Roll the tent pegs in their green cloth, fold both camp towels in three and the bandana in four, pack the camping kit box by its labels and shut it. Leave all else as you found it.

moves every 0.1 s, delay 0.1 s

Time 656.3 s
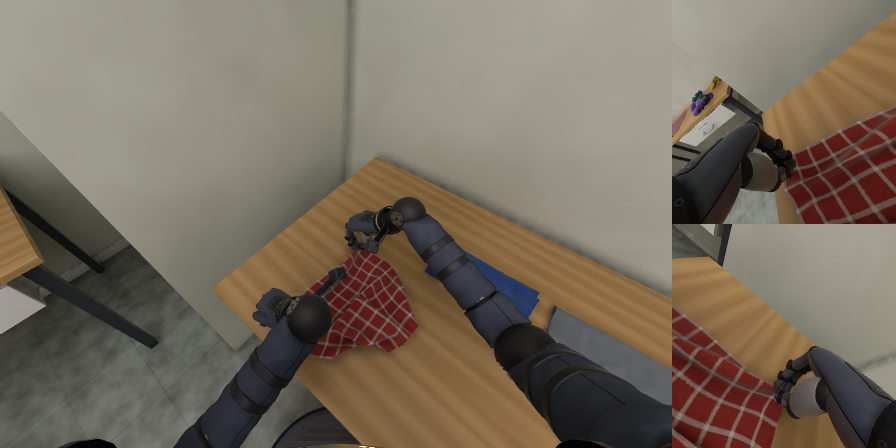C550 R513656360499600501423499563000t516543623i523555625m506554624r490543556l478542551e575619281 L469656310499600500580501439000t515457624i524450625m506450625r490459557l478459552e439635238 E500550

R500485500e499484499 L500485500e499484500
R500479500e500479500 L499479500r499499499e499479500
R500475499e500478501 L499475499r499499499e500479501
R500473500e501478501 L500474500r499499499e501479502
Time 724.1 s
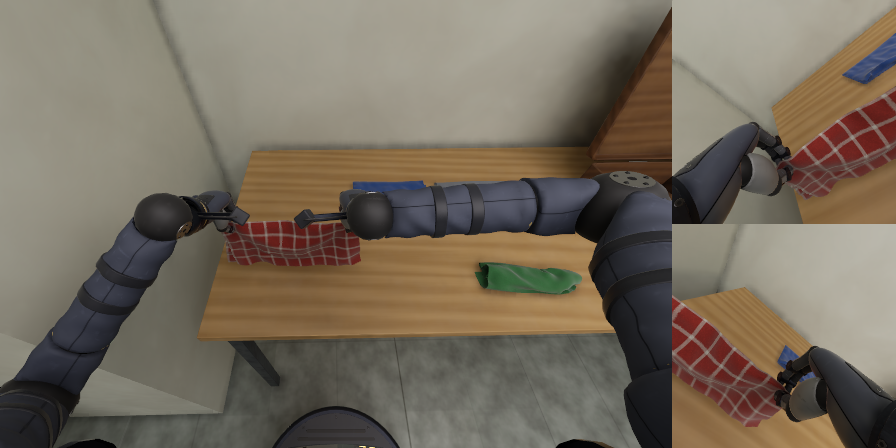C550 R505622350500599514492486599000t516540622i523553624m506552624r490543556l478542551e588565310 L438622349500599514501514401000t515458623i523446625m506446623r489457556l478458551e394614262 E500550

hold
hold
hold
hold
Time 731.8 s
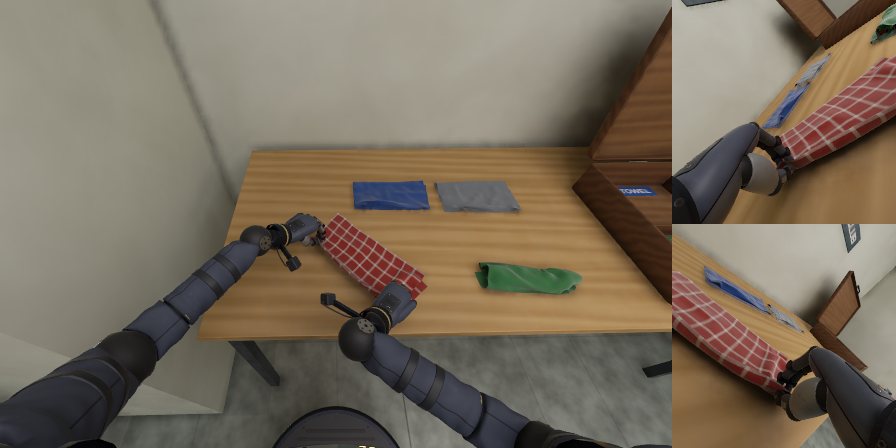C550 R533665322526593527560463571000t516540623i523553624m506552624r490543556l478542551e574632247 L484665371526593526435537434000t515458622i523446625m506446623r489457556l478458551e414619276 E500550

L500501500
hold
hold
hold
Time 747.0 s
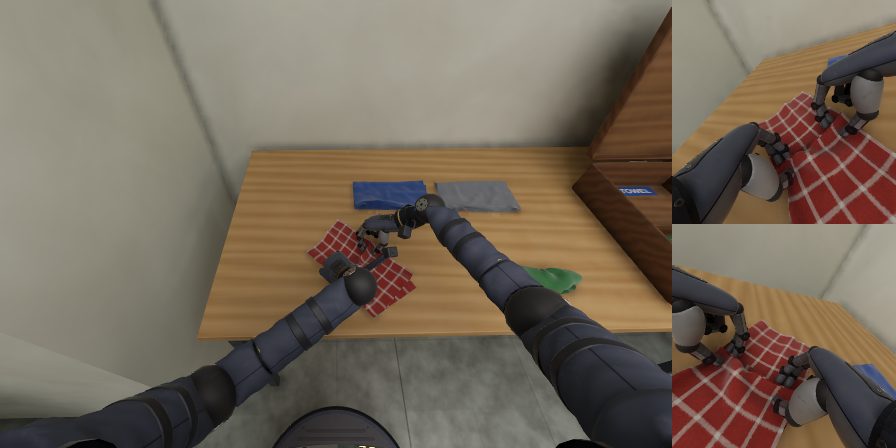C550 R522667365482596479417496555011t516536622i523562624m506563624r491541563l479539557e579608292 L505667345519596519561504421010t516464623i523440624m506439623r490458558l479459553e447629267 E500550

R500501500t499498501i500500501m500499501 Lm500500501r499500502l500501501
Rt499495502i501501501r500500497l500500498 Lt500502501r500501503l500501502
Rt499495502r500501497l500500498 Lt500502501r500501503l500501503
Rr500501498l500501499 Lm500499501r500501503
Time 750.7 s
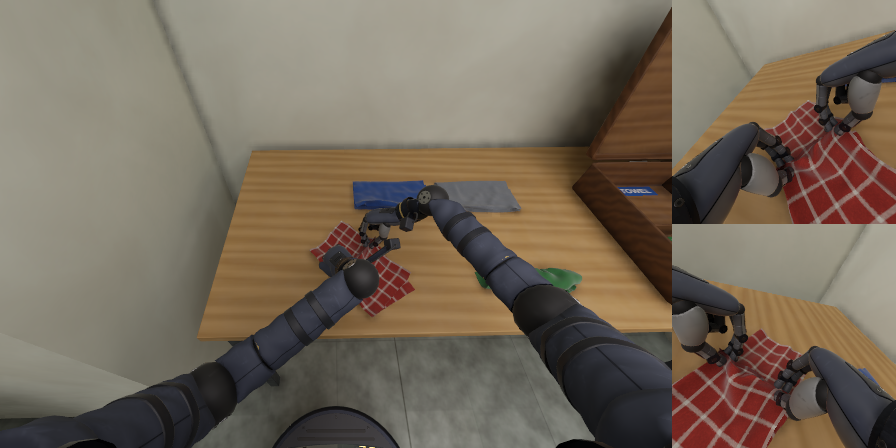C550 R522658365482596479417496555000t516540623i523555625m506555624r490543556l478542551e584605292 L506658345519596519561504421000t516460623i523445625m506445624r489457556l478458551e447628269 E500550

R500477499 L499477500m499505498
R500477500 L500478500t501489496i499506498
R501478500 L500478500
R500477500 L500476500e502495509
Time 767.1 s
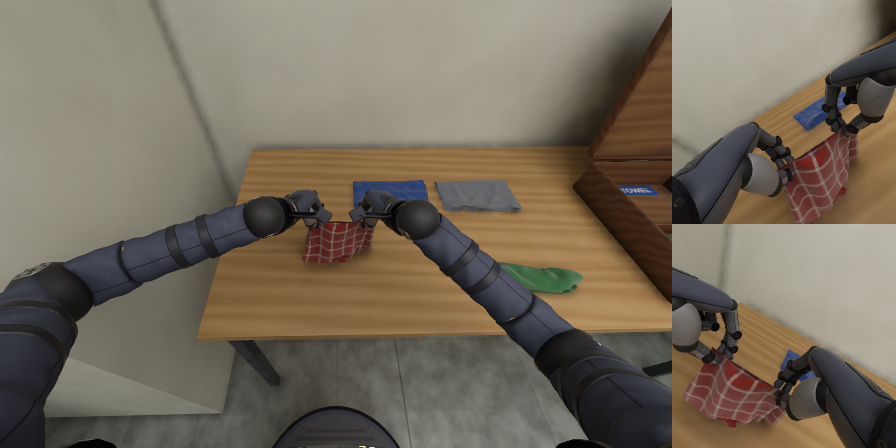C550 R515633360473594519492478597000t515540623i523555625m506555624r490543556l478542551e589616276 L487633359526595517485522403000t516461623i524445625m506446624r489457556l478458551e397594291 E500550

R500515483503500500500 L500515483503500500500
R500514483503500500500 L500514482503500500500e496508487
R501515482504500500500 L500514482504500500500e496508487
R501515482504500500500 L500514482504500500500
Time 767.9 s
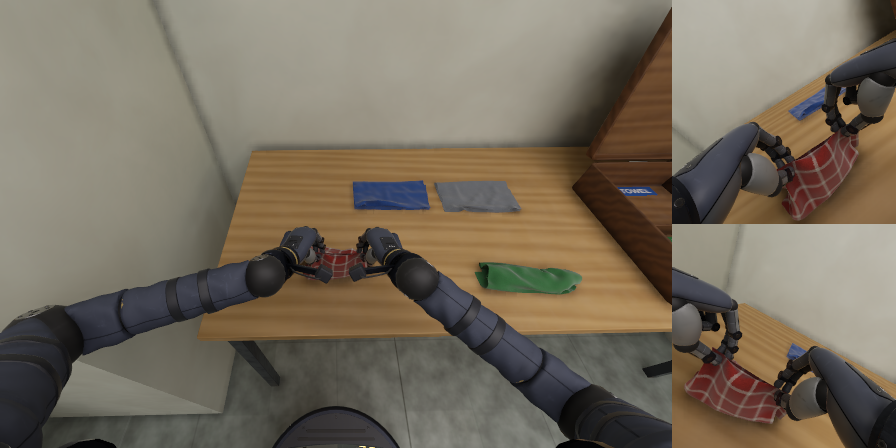C550 R515646345473592529492468595000t515540623i523555625m506555624r490543556l478542551e592623257 L487646344526593527485531406000t516461623i524445625m506446624r489457556l478458551e395604279 E500550

R501512481504500500500e505503479 L500511481504500500500
R501511481504500500500 L500511480504500500500
R500512481503500500500 L500512481503500500500
R500512481503500500500 L499512481503500500500
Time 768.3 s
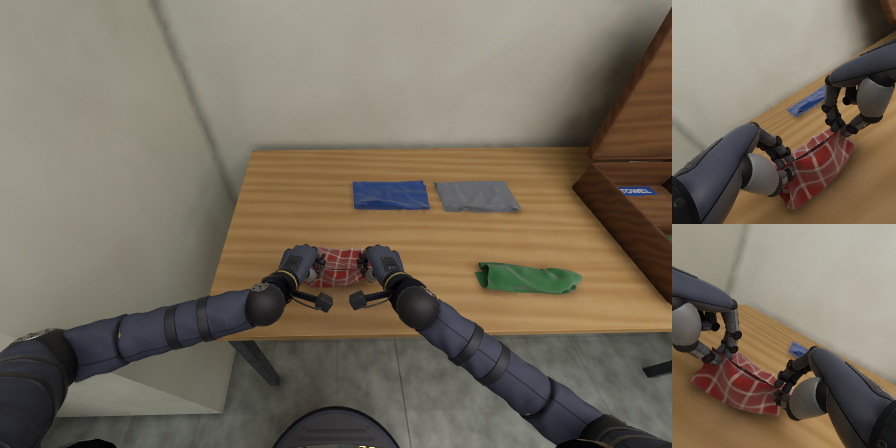C550 R515651337473590534492463593000t515540623i523555625m506555624r490543556l478542551e594625247 L487651336526591532485536408000t516461623i524445625m506446624r489457556l478458551e394609272 E500550

R500511481503500500500 L499512481503500500500e498506486
R500511481504500500500 L500511481503500500500e499506487
R500512481504500500500 L500511481504500500500e499507486
R501511481503500500500 L500511481504500500500
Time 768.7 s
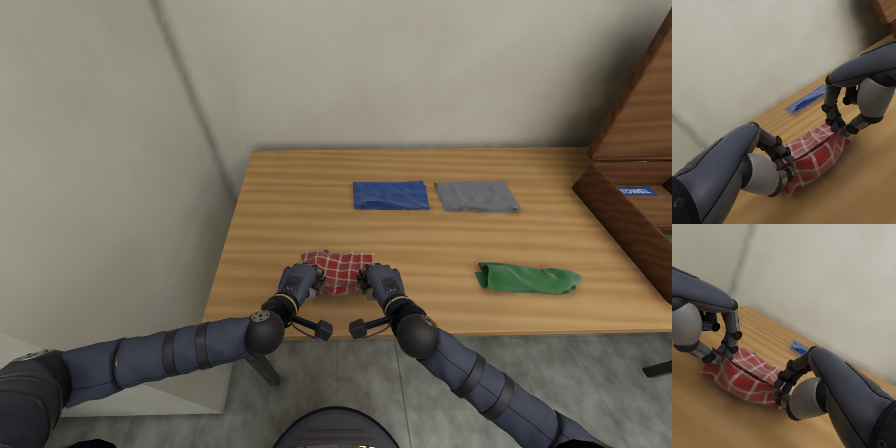C550 R515656328473588538492458591000t515540623i523555625m506555624r490543556l478542551e593626236 L487656328526589537485541410000t516461623i524445625m506446624r489457556l478458551e393612266 E500550

R501510481503500500500 L500510481503500500500
R500510481503500500500 L500510480503500500500
R500510480503500500500 L500510480503500500500
R500510480503500499500 L500510481503500500500
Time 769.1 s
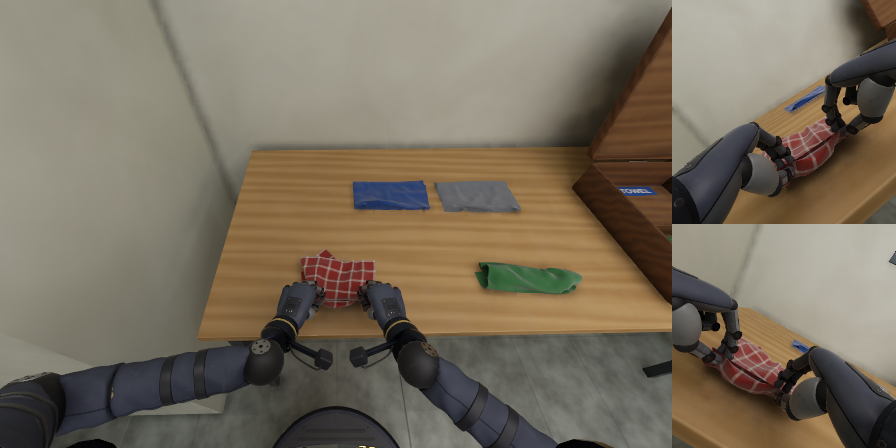C550 R515661320473586542492454589000t515540623i523555625m506555624r490543556l478542551e592626225 L487661320526587541485545412000t516461623i524445625m506446624r489457556l478458551e393615259 E500550

R501509481503500500500 L500509482503500500500
R501507484502500500500e498497482 L500507484502500500500
R500505487501500500500e500497487 L500504487
R500504489501500500500 L500504489501500500500
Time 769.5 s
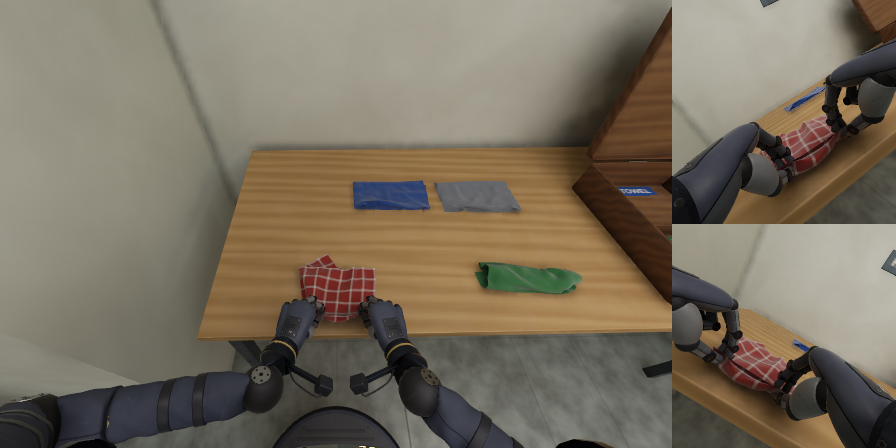C550 R515664313473585545492451587000t515540623i523555625m506555624r490543556l478542551e591625217 L487663313526586544485548414000t516461623i524445625m506446624r489457556l478458551e393617254 E500550

R500503490501500500500 L500503490
R500502493 L500502493
hold
hold
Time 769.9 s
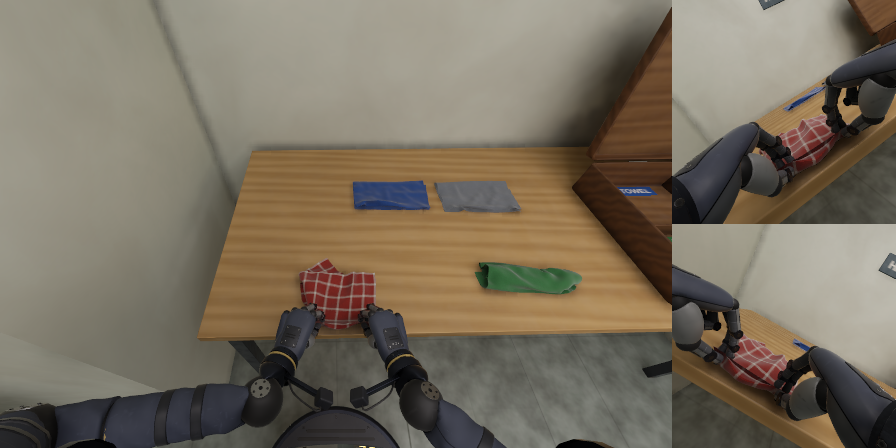C550 R515665310473585546492451587000t515540623i523555625m506555624r490543556l478542551e590624213 L487664310526586544485549414000t516461623i524445625m506446624r489457556l478458551e393617252 E500550

hold
L500500500
hold
L500499498t500495498i499502499m500500499r500501502l501501501
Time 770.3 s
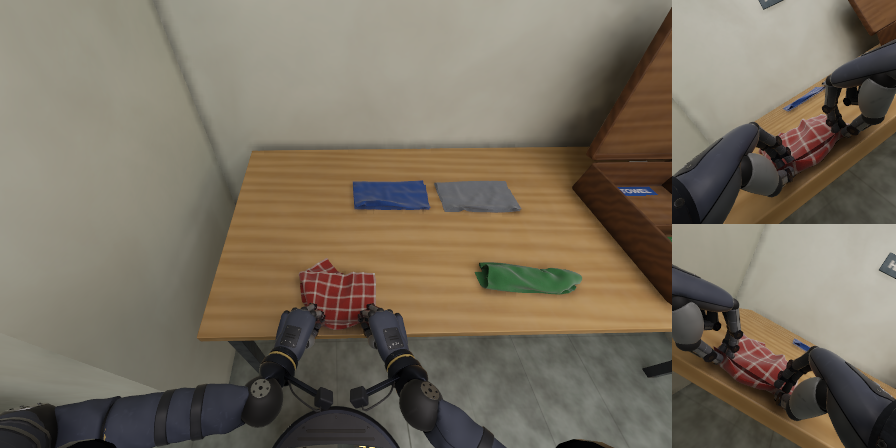C550 R515665310473585546492451587000t515540623i523555625m506555624r490543556l478542551e590624213 L487664310526586544485549414000t516461623i524445625m506446624r489457556l478458551e393617252 E500550

L500498498t499504500i500494500m501493501r500501504l501502506
L499498496t499511501i500489500m501489501r501503507e498498501
L500499494t499513501i500489500m500489501r500502507l501501506e498498501
L500499496t499509501i500494500m500494500r500501505l500501504
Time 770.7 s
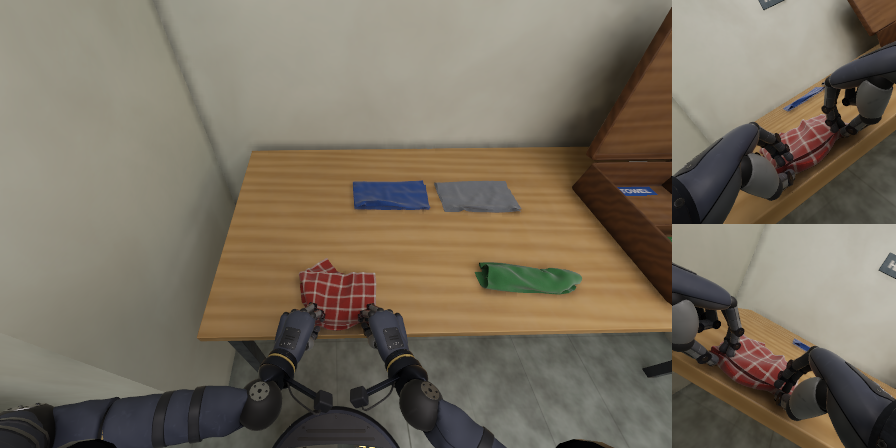C550 R515665310473585546492451587000t515540623i523555625m506555624r490543556l478542551e590624213 L487664308526586544485549414019t515470624i524436625m506436625r490460563l479460557e393617252 E500550

Lt500503500m500498500r500500502l500501502
Lr500500502l500500501
hold
L500500498t500505500i500495500m500495500
L498498489t500511500i500489500m500489500
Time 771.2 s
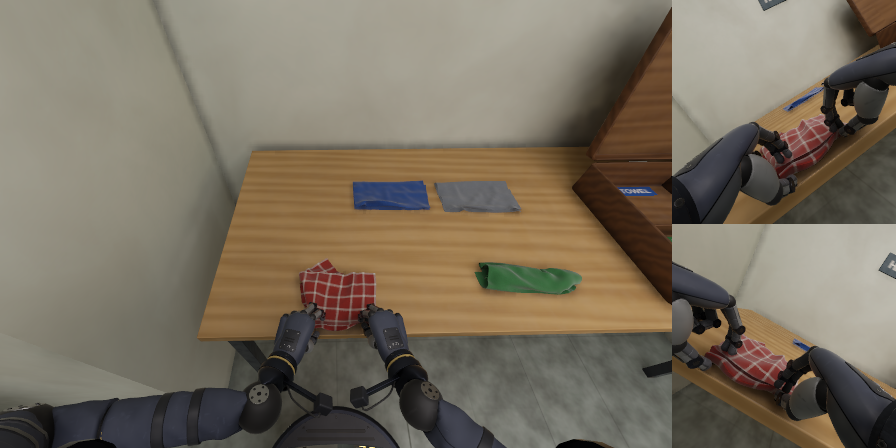C550 R515665310473585546492451587000t515540623i523555625m506555624r490543556l478542551e590624213 L487664308526586544485549414026t515474624i524433625m506432625r490460566l478461559e393617251 E500550

L495495482
L491488486497497500500i500495500m500495500
L488479495494494499500
L486475500493493498500
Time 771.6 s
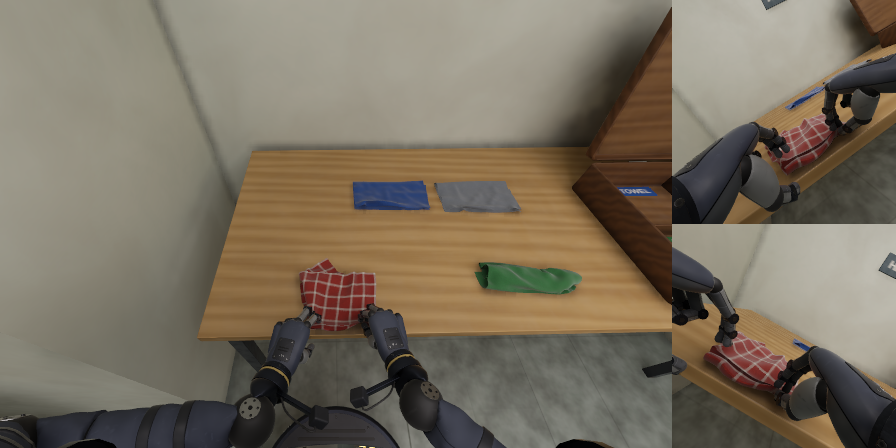C550 R515665310473585546492451587000t515540623i523555625m506555624r490543556l478542551e590624213 L483658302525587542490545411045t515483624i524423625m506423625r490460566l478461559e390615248 E500550

L487476504493493498500
L492482515490496502500e498494518
L497487527488499506500e505495533
L500488533487500508500
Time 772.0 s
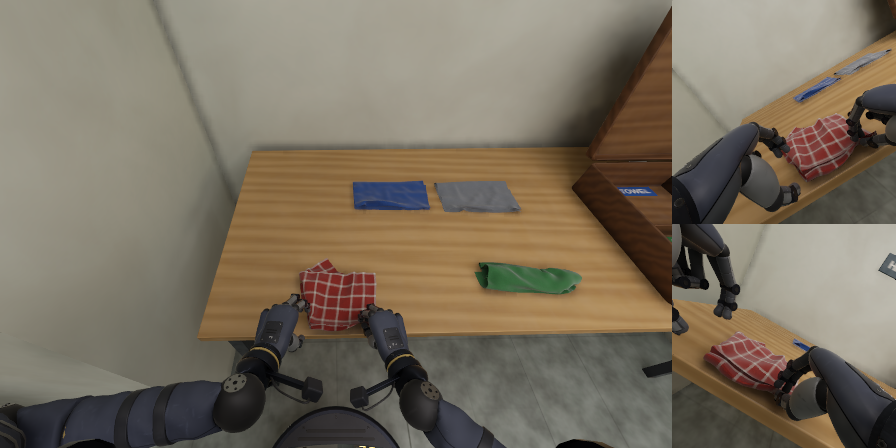C550 R515665310473585546492451587000t515540623i523555625m506555624r490543556l478542551e590624214 L479650308520593530495532405045t515483624i524423625m506423625r490460566l478461559e388612255 E500550

L500489533486500508500
L499489532486501508500
L500491531486501508500
L504498528487500508500e520494536
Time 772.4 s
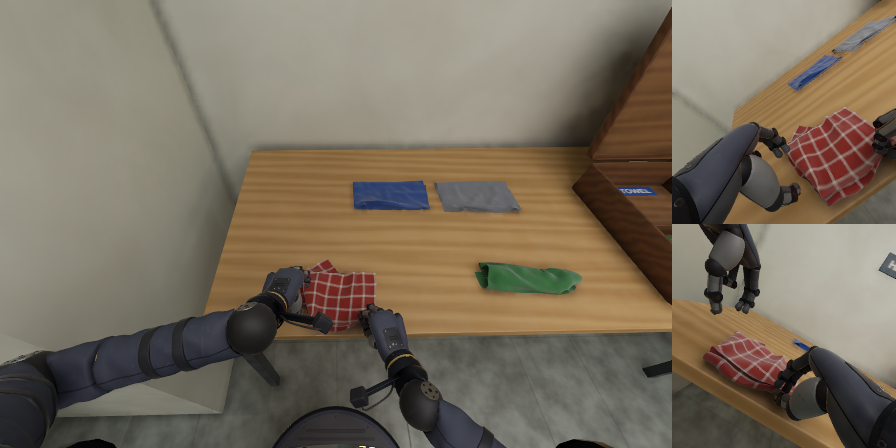C550 R515665310473585546492451587000t515540623i523555625m506555624r490543556l478542551e590624213 L479646322508599510491510401045t515483624i524423625m506423625r490460566l478461559e394610271 E500550

L509506526487499508500e525497533
L512509525487499508500e529498530
L512509524488499507500e530498528
L511510524488499508500
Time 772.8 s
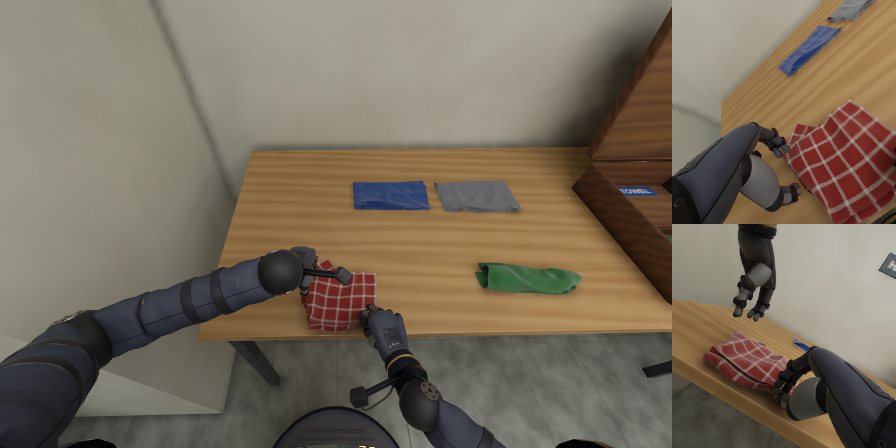C550 R515665310473585546492451587000t515540623i523555625m506555624r490543556l478542551e590624213 L483650332497599490492490401045t515483624i524423625m506423625r490460566l478461559e406608284 E500550

L511510525488499508500
L511510525488499508500
L510509523489499507500
L506505514494499504500
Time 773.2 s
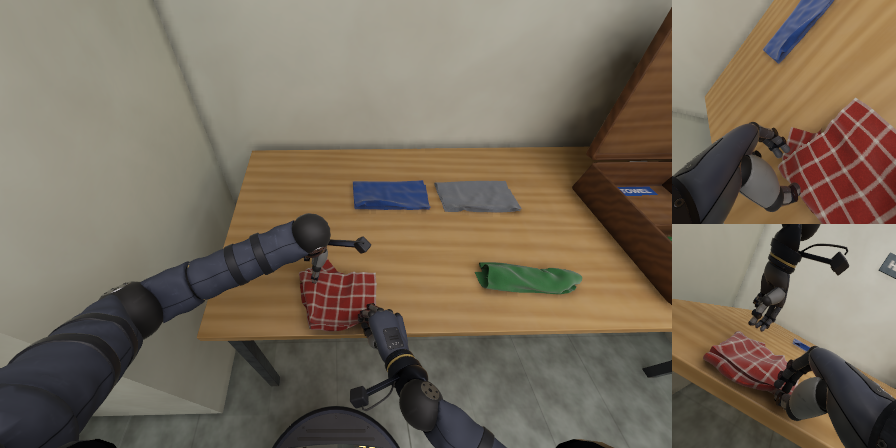C550 R515665310473585546492451587000t515540623i523555625m506555624r490543556l478542551e590624213 L487654342485595472496471404045t515483624i524423625m506423625r490460566l478461559e421606295 E500550

L502501504
L499500499500500500500
hold
hold
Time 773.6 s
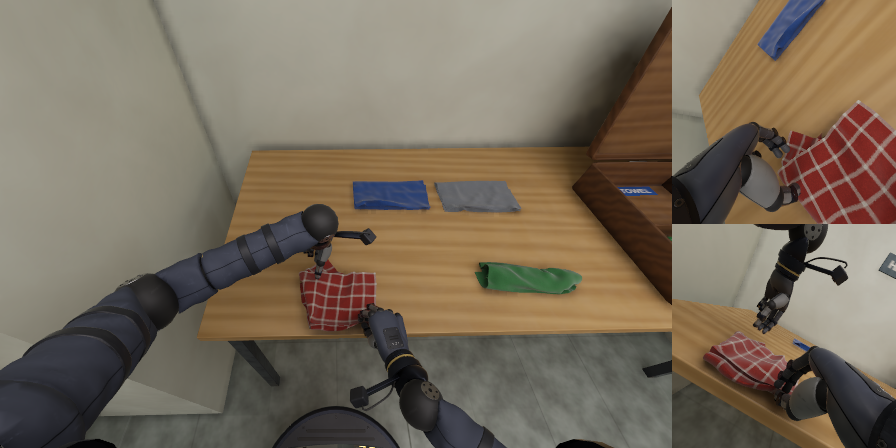C550 R515665310473585546492451587000t515540623i523555625m506555624r490543556l478542551e590624213 L487654343484594470497469405045t515483624i524423625m506423625r490460566l478461559e423605296 E500550

hold
hold
L501504504
L502508508
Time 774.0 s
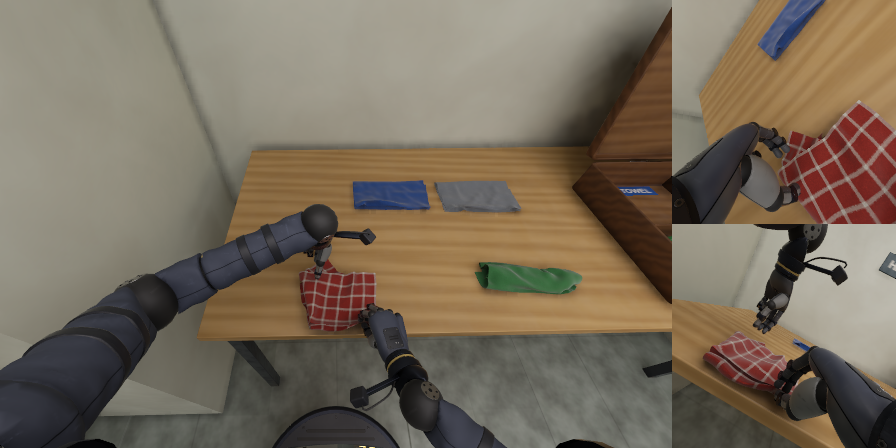C550 R515665310473585546492451587000t515540623i523555625m506555624r490543556l478542551e590624213 L487655344484594470497469405045t515483624i524423625m506423625r490460566l478461559e423606296 E500550

L503510510
L504510510
L503509510
L503509509
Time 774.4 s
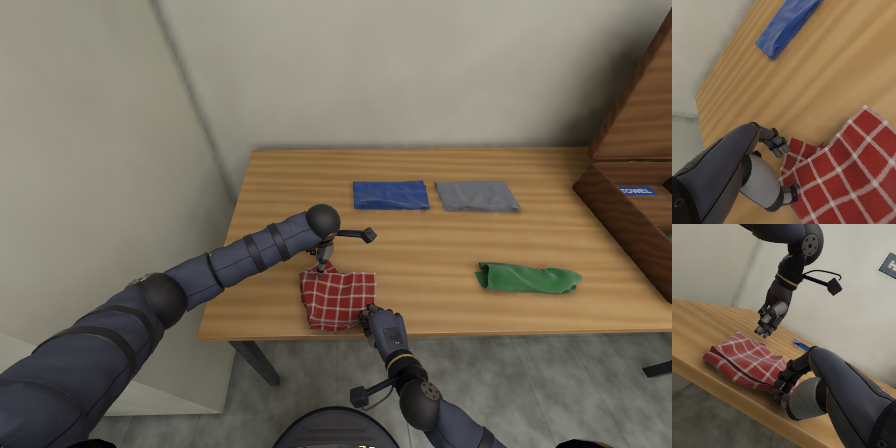C550 R515665310473585546492451587000t515540623i523555625m506555624r490543556l478542551e590624213 L489659348484594470497469405045t515483624i524423625m506423625r490460566l478461559e426606296 E500550

L502510505
L501510502
L500510500
L500509500
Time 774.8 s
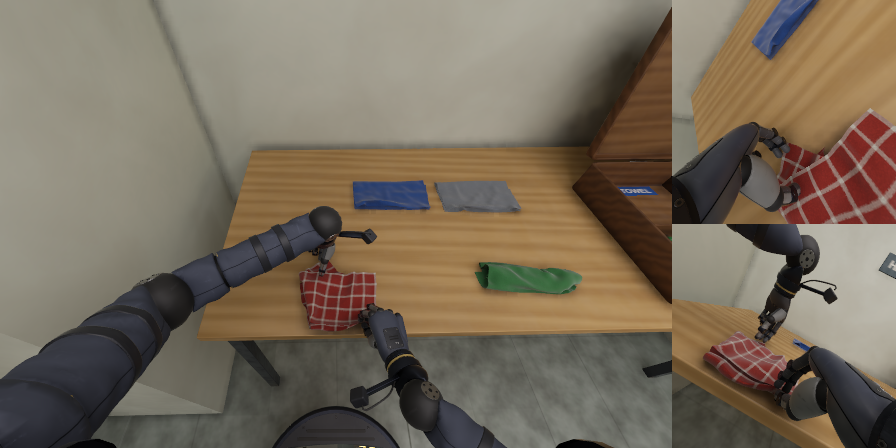C550 R515665310473585546492451587000t515540623i523555625m506555624r490543556l478542551e590624213 L489663349484594470497469405045t515483624i524423625m506423625r490460566l478461559e428607296 E500550

L500506499
hold
hold
Li500499501
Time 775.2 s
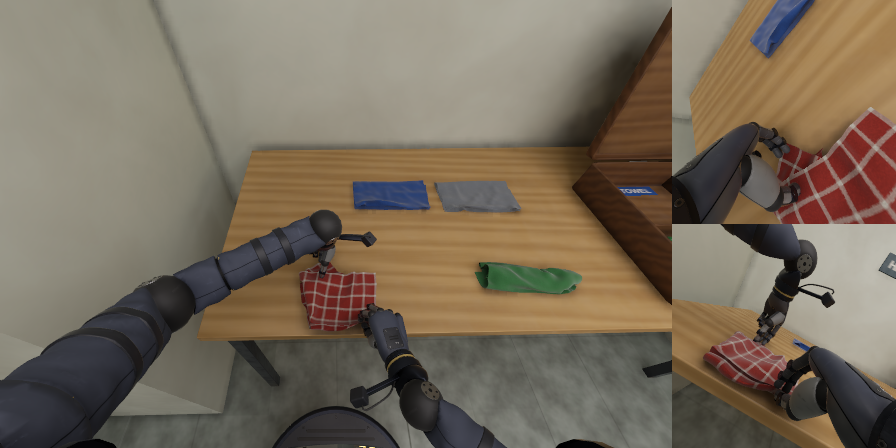C550 R515665310473585546492451587000t515540623i523555625m506555624r490543556l478542551e590624213 L489665350485594470497469405045t515483624i523424625m506423625r490460566l478461559e428607296 E500550

hold
L503501499
L506501499i501498500
L508501499
L508501499i501497500
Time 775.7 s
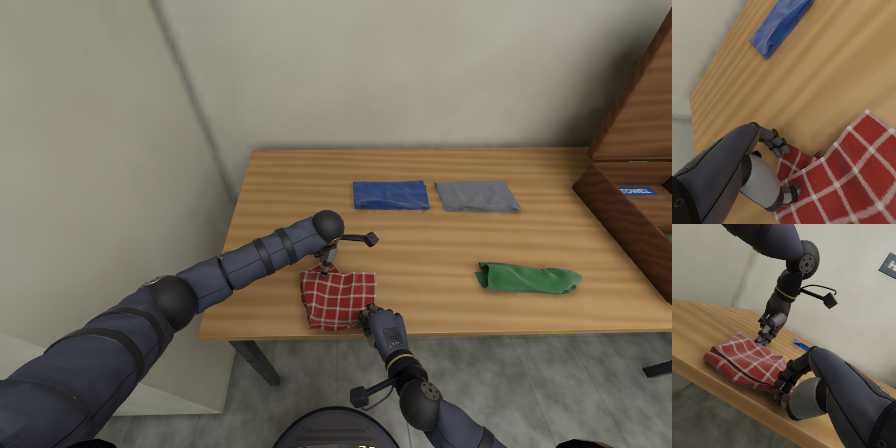C550 R515665310473585546492451587000t515540623i523555625m506555624r490543556l478542551e590624213 L492665349485594470497469405044t515484624i524425625m506423625r490460566l478461559e430607296 E500550

L507501498
L507501498
L508501498i500497500
L508501499
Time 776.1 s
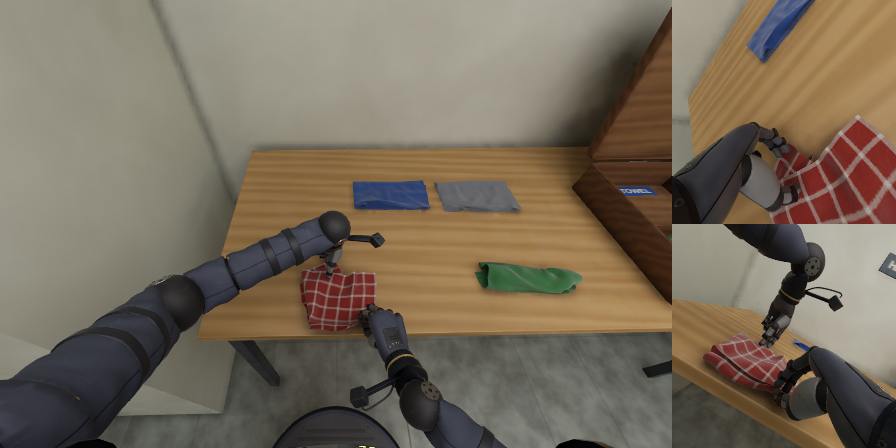C550 R515665310473585546492451587000t515540623i523555625m506555624r490543556l478542551e590624213 L495665349485594470497469405045t515484624i524424625m506423625r490460566l478461559e433607297 E500550

L508501499
L509501498i501497501e507497503
L509501497
L509501498
